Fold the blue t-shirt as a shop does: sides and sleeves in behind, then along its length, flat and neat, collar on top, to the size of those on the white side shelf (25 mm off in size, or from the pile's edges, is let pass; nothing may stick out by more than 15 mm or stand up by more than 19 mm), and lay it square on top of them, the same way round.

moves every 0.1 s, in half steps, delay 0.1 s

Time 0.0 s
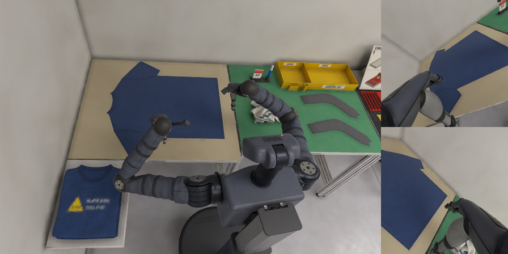C556 R576762472500600500482500598096t515488623i521606624m504606625r487607622l472604602e646759447 L492768424500600500518500402096t515512623i521394624m504394625r487393622l472396602e455778364

hold
B500500503
B500500511
B500500521
B500500532
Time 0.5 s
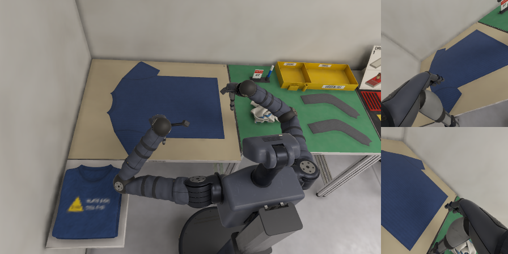C556 R573762472500600500480500598096t515488623i521606624m504606625r487607622l472604602e645759448 L490768422500600500520500402096t515512623i521394624m504394625r487393622l472396602e454778362

R496500498 L498500497 B500500542
L498500497 B500500550
B500500557
R499498498 B500500564
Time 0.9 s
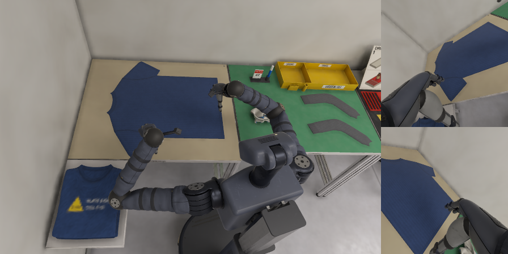C556 R554762468500600500467500594096t515488623i521606624m504606625r487607622l472604602e631759454 L480768408500600500533500406096t515512623i521394624m504394625r487393622l472396602e452778345

L499500498 B500500570
B500500574
R499500498 B500500577
B500500578
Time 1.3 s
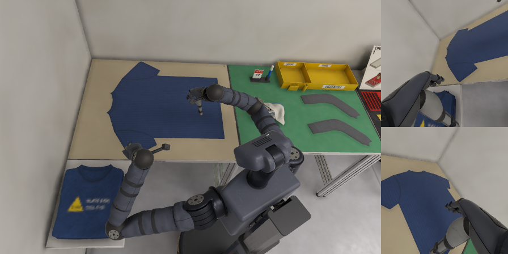C556 R527762458500600500447500585096t515488623i521606624m504606625r487607622l472604602e605759460 L467768382500600500553500415096t515512623i521394624m504394625r487393622l472396602e454778316

B500500578
B500500576
B500500573
B500500568
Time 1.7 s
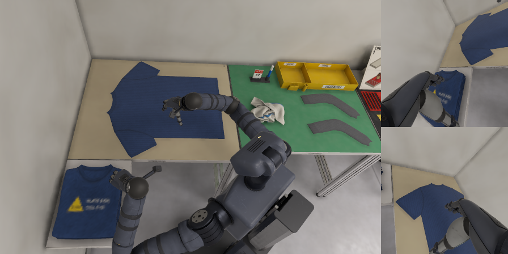C556 R500762439500600500428500570096t515488623i521606624m504606625r487607622l472604602e576759460 L460768352500600500572500430096t515512623i521394624m504394625r487393622l472396602e463778284

B500500563
B500500556
B500500548
B500500538
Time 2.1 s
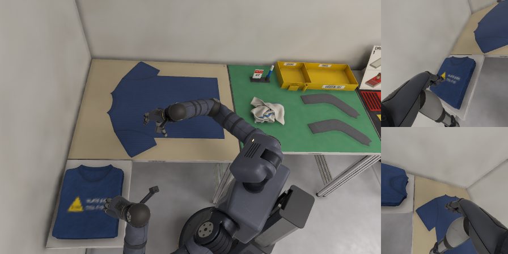C556 R483762421500600500417500555096t515488623i521606624m504606625r487607622l472604602e552759455 L460768327500600500583500445096t515512623i521394624m504394625r487393622l472396602e476778261

R502500503 B500500529
L501498504 B500500519
B500500508
R502500503
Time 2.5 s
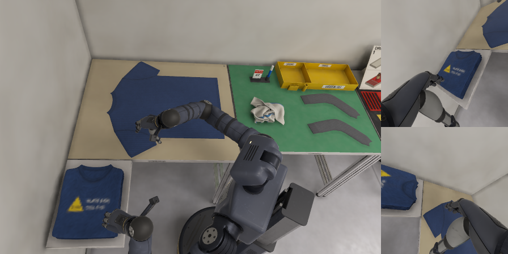C556 R476762412500600500412500548096t515488623i521606624m504606625r487607622l472604602e541759451 L461768317500600500588500452096t515512623i521394624m504394625r487393622l472396602e483778251

hold
L501500502
hold
hold
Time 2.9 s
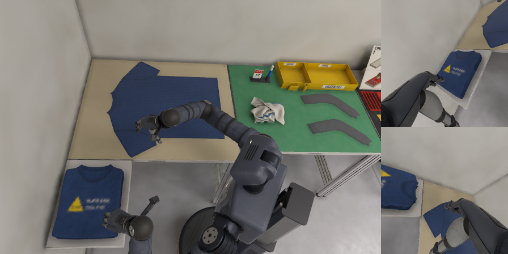C556 R477762413500600500413500548096t515488623i521606624m504606625r487607622l472604602e541759452 L461768318500600500587500452096t515512623i521394624m504394625r487393622l472396602e483778251

hold
B505500500
B515500500
B527500501
B539500501
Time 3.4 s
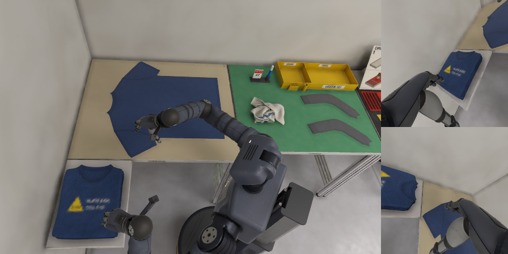C556 R475761414500600500413500548096t515488623i521606624m504606625r487607622l472604602e539759453 L459767319500600500587501451096t515512623i521394624m504394625r487393622l472396602e481778252

B548500500
B555500500
B560500501
B563500501
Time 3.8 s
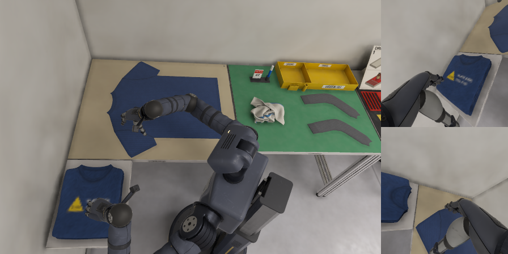C556 R456762424500600500413500548096t515488623i521606624m504606625r487607622l472604602e521759463 L441768329500600500588500452096t515512623i521394624m504394625r487393622l472396602e463778262

B563500501
B560500501
B554500501
B546500500
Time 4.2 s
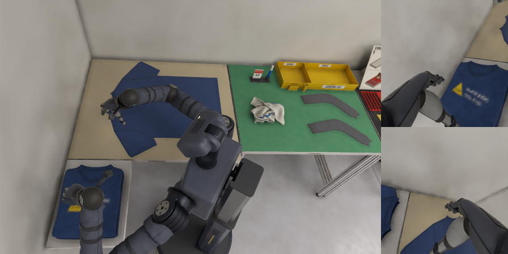C556 R432762437500600500412500548096t515488623i521606624m504606625r487607622l472604602e496759476 L416768342500600500588500452096t515512623i521394624m504394625r487393622l472396602e439778275

B536500500
B525500500
B512500500
B503500497
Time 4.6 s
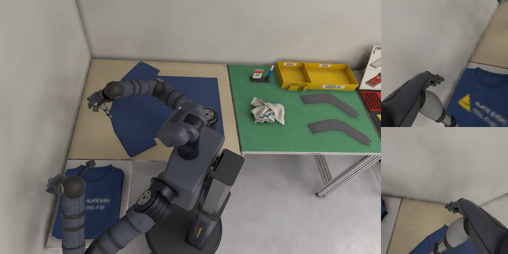C556 R417762445501600500412501548096t515488623i521606624m504606625r487607622l472604602e482759484 L401768350500600500588500452096t515512623i521394624m504394625r487393622l472396602e425777283

B500500489
B499500478
B499500467
R499502506 B500500458
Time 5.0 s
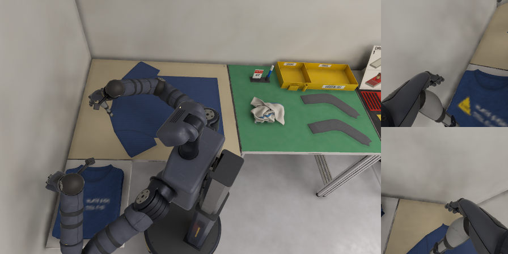C556 R420762448500600500414500551096t515488623i521606624m504606625r487607622l472604602e485759486 L401768354500600500586500449096t515512623i521394624m504394625r487393622l472396602e422778286

R502500503 L501500504 B500500449
B500500441
R504500502 B500500435
B500500430
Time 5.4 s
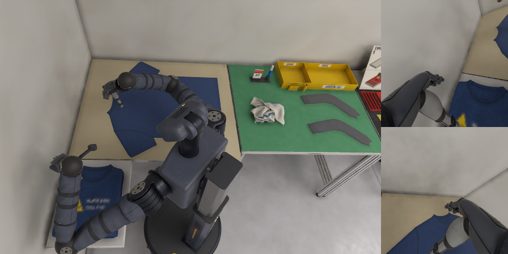C556 R433762465500600500423500563096t515488623i521606624m504606625r487607622l472604602e503759491 L400768374500600500577500437096t515512623i521394624m504394625r487393622l472396602e410778304

R501500502 B500500426
L501498502 B500500423
B500500422
B500500423
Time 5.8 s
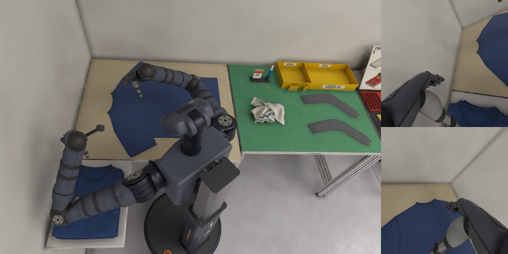C556 R456762484500600500439500579096t515488623i521606624m504606625r487607622l472604602e531759494 L404768404500600500561500421096t515512623i521394624m504394625r487393622l472396602e398777333

B500500425
B500500429
B500500434
B500500440
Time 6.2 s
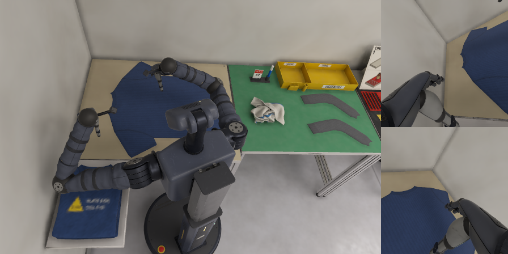C556 R485762498500600500459500591096t515488623i521606624m504606625r487607622l472604602e560759491 L415768432500600500541500409096t515512623i521394624m504394625r487393622l472396602e393777365

B500500447
L499500498 B500500456
B500500465
R497500499 L498500497 B500500476
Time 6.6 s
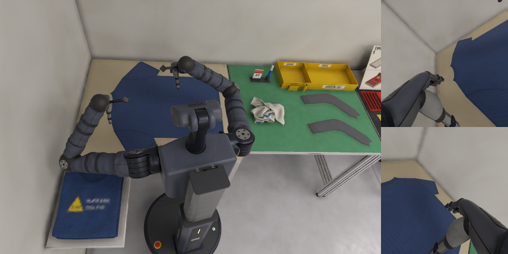C556 R507762504500600500474500597096t515488623i521606624m504606625r487607622l472604602e579759484 L427768450500600500525500403096t515512623i521394624m504394625r487393622l472396602e394777387

B500500486
R496498498 L498500497
R496498498
hold
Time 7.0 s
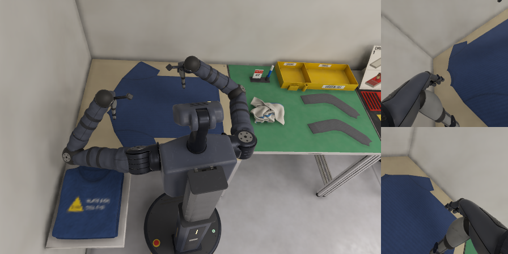C556 R513762505500600500479500598096t515488623i521606624m504606625r487607622l472604602e584759481 L431768455500600500521500402096t515512623i521394624m504394625r487393622l472396602e395777394

hold
hold
hold
R500494500 L500494500
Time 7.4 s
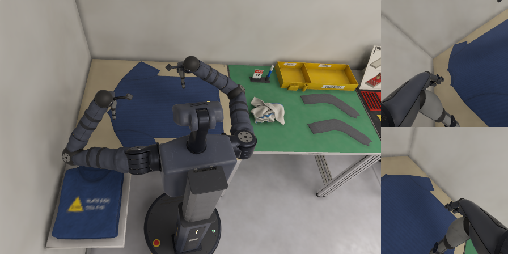C556 R513762505500600500479500598096t515488623i521606624m504606625r487607622l472604602e584759482 L430768454500600500521500402096t515512623i521394624m504394625r487393622l472396602e395777393

R500482500e500482500 L500482500e500482500
R500468500e500466500 L500468500e501468497
R502456499e500458500 L502456499e500458500
R502448499e498452501 L502448499e500452507
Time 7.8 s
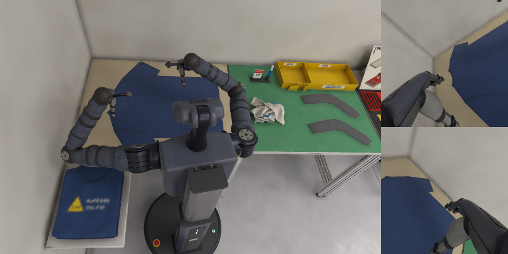C556 R512757505500600500479500598096t515488623i521606624m504606625r487607622l472604602e584755482 L430762454500600500521500402096t515512623i521394624m504394625r487393622l472396602e395773394

R500448500e498452501 L500450500e499452506
R500458500e498458501 L500458500e499458503
R500466500e500466500 L500464500e500464500
R500464500e500464500 L500464500e500464500
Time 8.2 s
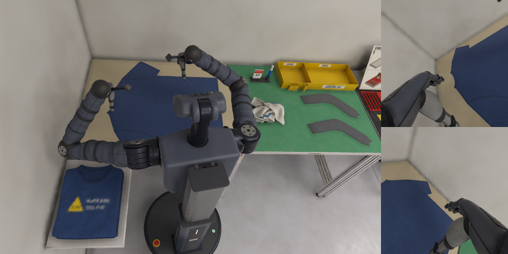C556 R513746505500600500479500598096t515488623i521606624m504606625r487607622l472604602e584745482 L430752454500600500521500402096t515512623i521394624m504394625r487393622l472396602e394763395

R500466500e500466500 L502464499e502466499
R500462500e500462500 L502460499e500460500
R502462499e500462500 L500462500e501462497
R502460499e500460500 L500460500e501460497
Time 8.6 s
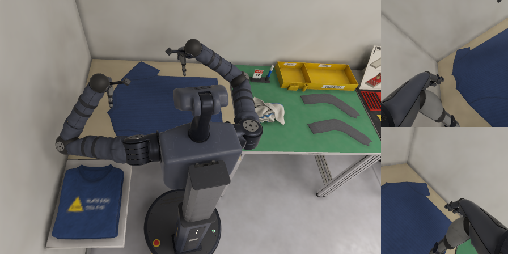C556 R513738505500600500479500598096t515488623i521606624m504606625r487607622l472604602e584737482 L430743454500600500521500402096t515512623i521394624m504394625r487393622l472396602e394755395

R500462500e502460499 L500462500e499460496
R500472500e504466499 L500472500e500468490
R500486500 L500486500
hold
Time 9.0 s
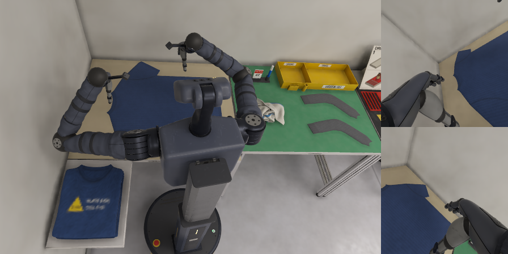C556 R513731505500600500479500598096t515488623i521606624m504606625r487607622l472604602e584729482 L430736454500600500521500402096t515512623i521394624m504394625r487393622l472396602e395747393

R500500500 L500500500
hold
hold
R511512495t500501500i500499500m500499500r500499500l500499500e519498499 L504512502t500499500i500501500m500501500r500501500l500501500e496494483
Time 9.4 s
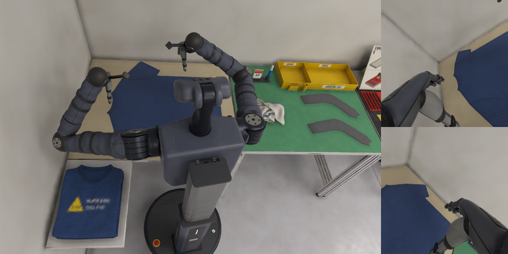C556 R512731505500600500479500598096t515488623i521606624m504606625r487607622l472604602e584728482 L430737454500600500521500402096t515512623i521394624m504394625r487393622l472396602e395746393

R522526492500502500500t500504501i500498501r500497500l500498501e539498497 L507526507500502500500i500501500m500501500r500502500l500501501e490490468
R528536495500504500500t500502501m500497500e548500496 L511534509t500492502i500505501m500504500r500502500e488488462
R530540494t500503501i500497501m500496500r500497500l500499501e551500494 L511538509500502500500t500498501i500502501r500503500l500502502e490488461
R532544490500504500500l500498501e556494490 L511544509500504500500l500502501e492488460
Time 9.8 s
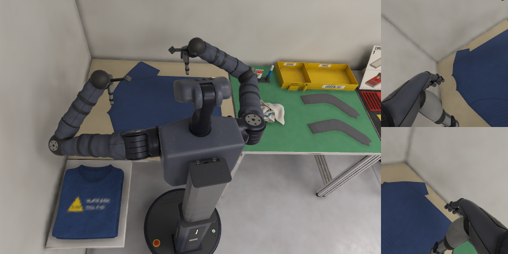C556 R517737504500600500481500598096t515490624i521604625m504604625r488604622l472603603e591728481 L432743456500600500520500402096t515508624i521398625m504396625r488395622l472397603e393745388

R534548489t500503500i500496500m500496500r500497500l500499501e560488488 L513548508t500499500i500502500m500503500r500503500e492490464
R537550487500504500500t500504501i500498501m500499500l500498501e563486486 L513548505502504499500t500494501i500504501m500501500l500501500e498500472
R540552484498504501500t500512502i500494501m500497500r500496500l500497502e558500482 L513550505502504499500t500497500i500502500m500503500r500503500l500501500e502514479
R540556484498504501500t500503500i500499500m500499500l500498501e551520482 L516554506500504500500t500495501i500502500r500503500e506522484
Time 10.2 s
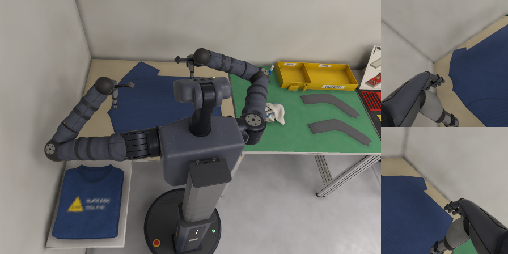C556 R525748501500600500484500599091t515495625i521601626m504600625r488601622l472601604e604726478 L434754458500600500516500401089t515504625i521400626m504399625r488399622l473402606e392743381

R542560483500504500500t500511501i500494500m500496500r500495500l500496502 L516558506500504500500t500487502i500507501m500505500r500504500l499500500e506520484
R544560482500504500500t500496499i500507498r500497500l500499500 L515560504500504500500t500499500i500501500m500501500
R544560479500506500500t500499499i500499498m500495500r500495500l500498501 L516562501500504500500t500492500i500503500m500503500r500505500l499500500
R545562477500506500500t500498499m500495500 L519562499t500506498i500499499m500503500r500503500
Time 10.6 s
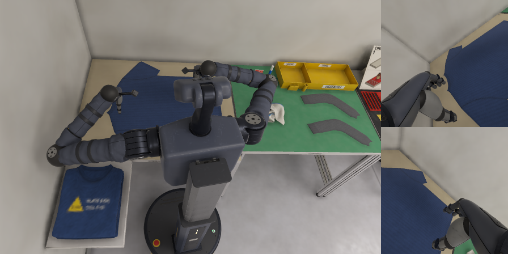C556 R534761497500600500487500599079t515501626i521594627m504597625r488596622l472597606e615732474 L438767459500600499513499401079t515498626i521404626m504403625r488403622l473406607e393747377

R543564475500504500500t500501499i500496498m500495500r500495500l501494503 L519564496501504502500t500501499i500502499m500505500r500505500l500503501
R543564475500504500500t500503500i500500499m500495500r500496500l501498501 L520564491501506502500t500501499i500503499m500505500r500505500
R545564474500504500500t500503500i500497500m500495500r500495500l500497501 L521566488t500497500i500504500m500505500r500505500l500503501
R544564472500504500500t500504500i500496500m500495500r500496500l500497501e546516461 L520566484502504499500t500496500i500506500m500505500r500505500
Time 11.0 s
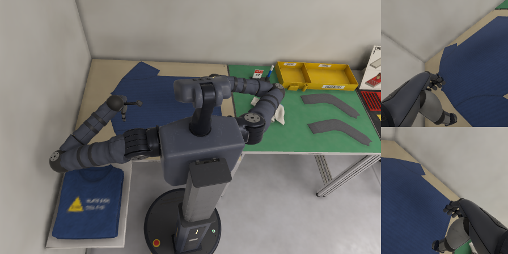C556 R544776492500600500490500600074t515502625i521591626m504590625r488590622l473594608e626739466 L442781458499600500510500401075t515498625i521408625m504408625r488409621l473412609e395753373

R543564470500504500500m500495500r500495500e545512459 L520564479t500496500i500506500m500505500r500505500l499502500
R546562468500504500500t500503500i500496500m500496500r500496500l500494501 L518562478500504500500i500505500m500505500r500505500l499501499
R547560465t500504500i500496500m500495500r500495500l500493501 L517560476500504500500t500493500i500506500m500505500r500505500l499500499
R545558464499502498500i500496500m500496500r500496500l500494500 L517556471500504500500t500496500i500505500m500505500r500505500l499498498
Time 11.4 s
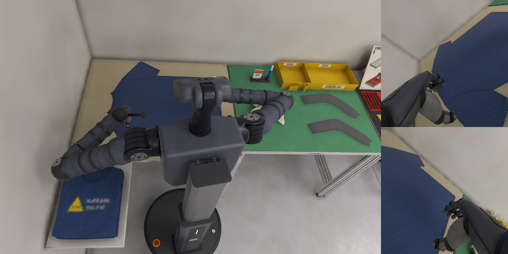C556 R554790485500600501493499600065t515506625i521586626m504584625r488584622l473587609e636742457 L447795453500600500507500400064t515494625i521414625m504414625r488415621l473417611e397756367

R544556462499504498500t500507500i500496500m500495500r500495500l500495500 L516550470500504500500t500493500i500505500m500505500r500505500l499492498
R542554462t500504500i500496500m500496500l500496500 L515546465t500496500i500505500m500505500r500505500
R540554463500502500500t500507500i500495500m500495500r500495500l500495500 L513546459500502500500t500496500i500505500m500505500r500505500
R537552465t500504500i500495500m500496500 L514542457t500496500i500505500m500505500
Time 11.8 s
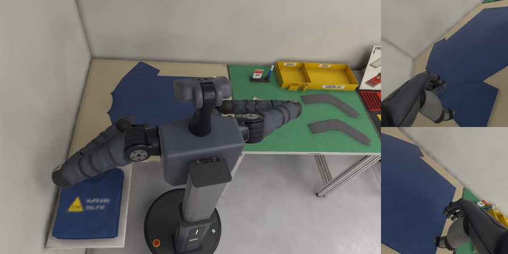C556 R564802476500600500495500600053t515512625i521581626m504579625r488579622l472581609e645744446 L450807446500600500505500400051t515487625i521421625m504421625r488421622l472409609e399757360

R532550466500502500500t500504500i500495500m500495500r500495500l500496500 L512540458500502500500t500496500i500505500m500505500r500504500
R527550469t500504500i500495500 L511538463t500496500
R523548474500502500500t500504500i500495500m500497500r500497500l500497500 L509538467500502500500t500496500i500503500m500503500r500503500
R520544479t500505500 L508538473t500496500
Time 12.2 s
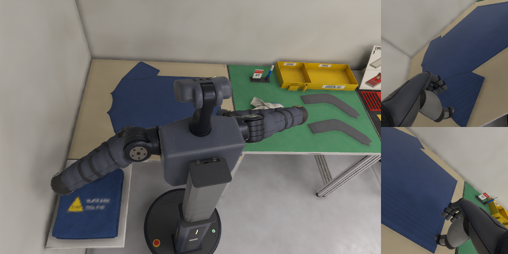C556 R571814469500600500497500600042t515517625i521575626m504573625r488574622l472576609e650745438 L453816437500600500503500400041t515482625i521426625m504426625r488426622l472409609e401756352

R516542481t500508498i500496499m500497499l500499500e503504491 L508536480t500494499i500504500m500502500
R513540484500502500500t500502500i501500500m499500500e501506497 L507532485t500498500i500501500m500501500l501503500
R508536487 L504528488i500499500l501516501
R504522492m500501501 L503518493
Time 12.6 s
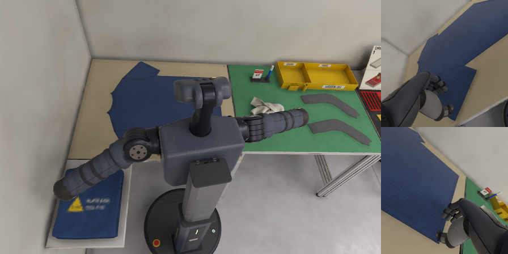C556 R574823465500600500498500600034t515523624i521572625m504572625r488573622l472575609e651746436 L454823433500600500503500400034t515478624i521429625m504428625r488427622l473412609e404758347

Li500499500m500499500
hold
hold
R501502502 L498502501
R499510503 L497510502
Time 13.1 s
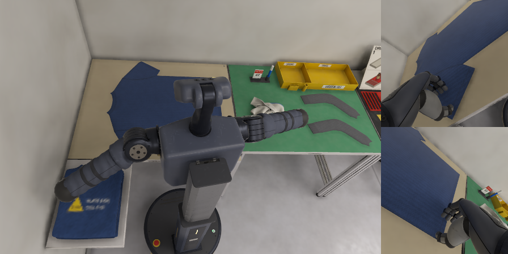C556 R574825465500600500498500600036t515521625i521572626m504572626r488573622l472575609e651747435 L455825432500600500503500400036t515479625i521428625m504427625r488427622l473425610e405759346

R499516503 L497516502
R499518503 L497516502
R499514503 L498510504
R500510500 L498502501
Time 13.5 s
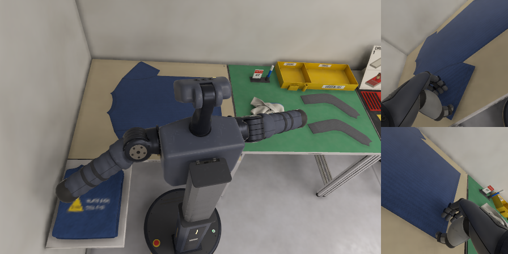C556 R574828465500600500498500600036t515521625i522572626m504572626r488573622l472575609e650748436 L454828433500600500503500400036t515479625i521428625m504427625r488427622l473425610e406761346

R500508500 L500500500
R500506500 L500502500
R500506500 L500504500
R500506500 L500506500
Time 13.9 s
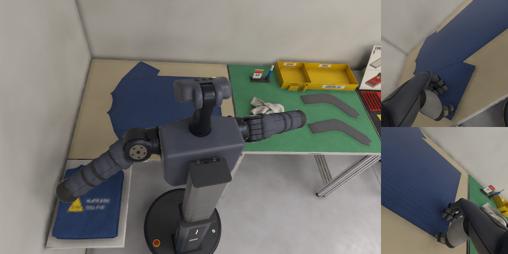C556 R574830465500600500498500600036t515521625i522572626m504572626r488573622l472575609e649749436 L454828433500600500503500400036t515479625i521428625m504427625r488427622l473425610e406761346

R500506500 L502506499
R500506500 L500504500
R500506500 L500506500
R500508500 L500506500
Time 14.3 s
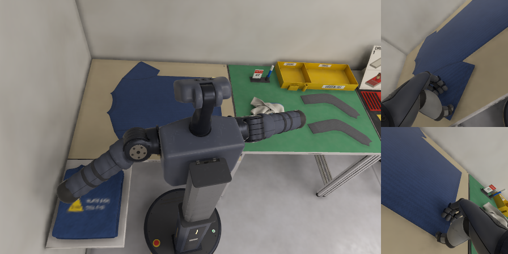C556 R574831465500600500498500600036t515521625i521572626m504572626r488573622l472575609e649750436 L454830433500600500503500400036t515479625i521428625m504427625r488427622l473425610e406762346

R500510500i499500500 L500504500
Rm500501500 L500504500
R502508499 L501504502
hold
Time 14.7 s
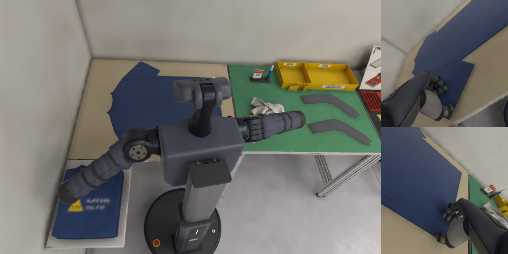C556 R574831465500600501498499600036t515521625i521572625m504572625r488573622l472575609e649750436 L454831433500600501503501400036t515479625i521428625m504427625r488427622l473425610e407762346

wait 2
Rt501501499 L498502501
hold
L501504502t499500499
hold
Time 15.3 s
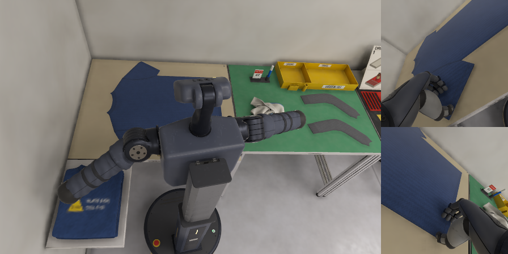C556 R574831465500600501498499600036t515521624i521572625m504572625r488573622l472575609e649750436 L454831433500600501503501400036t516479625i521428625m504427625r488427622l473425610e407762346

Rt501501500i500501500 L500504500
Rm500502501
Rt501503500i500498500m501500500r500495500l500495500 L499506503t500496500i500502500m500501500r500505500l500506499
R501506502t501513498i500493499m500497499r500494500l500494500 Lt501485497i500508498m500504499
R501508504t502524494i500487497m500494498 L499506503t502473493i500513497m500507498
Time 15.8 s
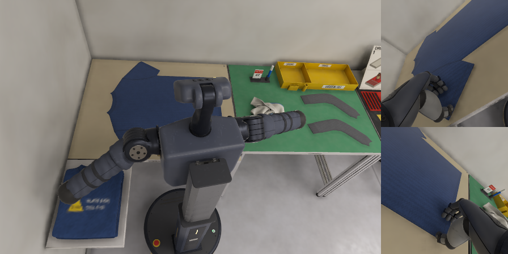C556 R574831465500600501498499600036t515521624i521572625m504572625r488572622l472574609e649750436 L454831433500600501503501400036t515480624i521428625m504428625r488428622l473427610e407763346

R501508504t503532489i499481495m500491498r500497500l500497500 L499504506t503467488i500517495m500509497r500503500l500502500
R500506500t503525490i499483495m500491498r500497500l500497500 L501504504t503477491i500514496m500509498r500504500l500503500
R502504499t501512495i500488497m500493499r500496500l500495500 L501504502t501491497i500508498m500507499r500505500l500505500
R502504499t501506498m500495500r500495500l500495500 Lt501494499m500504500r500505500l500505500
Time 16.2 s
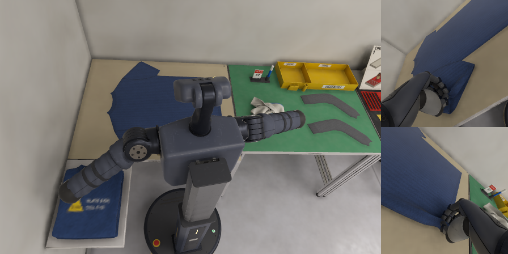C556 R574832467500600501498499600000t517547617i520561623m504564623r488566622l472568609e649750436 L454832434500600500503500400000t516453617i521441622m504437622r488434622l473432609e407764346

R501506502t500503500i500491499r500495500l500495500 L499504503t501497500i499507499r500505500l500505500
R499508503i499491498m500497500r500495500l500496500 Li499508499m500502501r500505500l500504500
R499508503t499500501i499493499m500498501r500496500l500496500 L501506504t500500501i499506499m500501501l500503500
Rt499501500i500493498r500497500 L499506506t501498500i500506499m500502501r500503500l500503500
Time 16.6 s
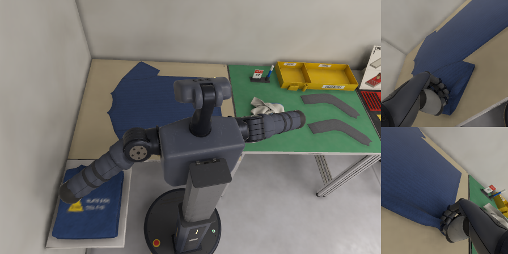C556 R574832467500600501498499600000t517546619i521559624m504559623r488560622l472562609e649750436 L454832434500600501503501400000t516454619i521442624m504441622r488440622l473438609e407764346

R501508504t500501500r500498500l500498500 L499506506t501498500r500503500l500503500
R501508504t500507498i500491497m500497499r500498500l500498500 Lt501494499i500505499m500502501
R501508504 L501506504t501494498r500502500l500502500
R501506504t502516493i499487495m500495498 L501506504t501490496i500507498m500502500r500502500l500502500
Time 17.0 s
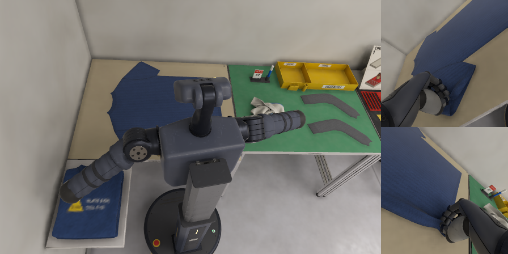C556 R574832468500600501498499600000t517544620i521557624m504557623r488556622l472558609e649750436 L454832435500600501503501400000t516456621i521445623m504444623r488444622l472442609e408764347

R502506506t502517492i499486495r500499500l501499500 L499506503t501493497r500502500l500503500
R500508507t502519491i499484494m500495498r500498500 L501506504t502486494i499509497m500503499
R501508509t502520490m501495498l500499500 L501506504r500502500
Ri499483493m501495498l500498500 L500506507t504480490i499512495m500504498
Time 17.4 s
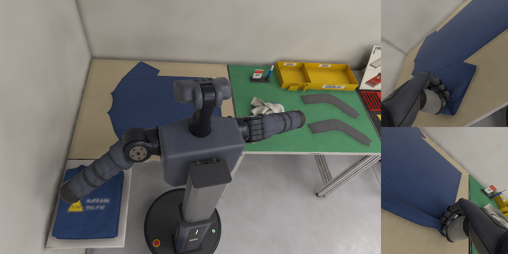C556 R574831468500600501498499600000t516545620i521557625m504555623r488555622l473557609e649750436 L454832436500600501503501400000t514454620i520447623m504447623r488446622l472445609e408765348

R501508509t503521489m500494498r500499500 Lt505479489i500513494m500505498r500502500l500501500
R501506509i500482493m500494498r500499500 L497504507i500514494
Rt503522489l500499500 Lt505479489l500501500
R503508505m501494498r500499500 L502504503r500501500l500501500
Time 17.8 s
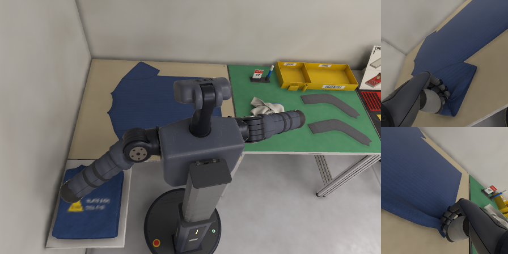C556 R574831469500600500498500600000t516545620i520557625m504554623r488553622l473555609e649750437 L453832437500600501503501400000t514452620i523448623m504448623r488448622l472446609e408765348

Ri497482493r500498500l500499500 L503504501m501505498l500502500
Rt502523488m500493497l500498500 Li496511495r500501500
R501500502i498482492 L501500502t500509506i497498503m500501503r500504500l500504500
Rt504524488i500481492r500499500 Lt500509506
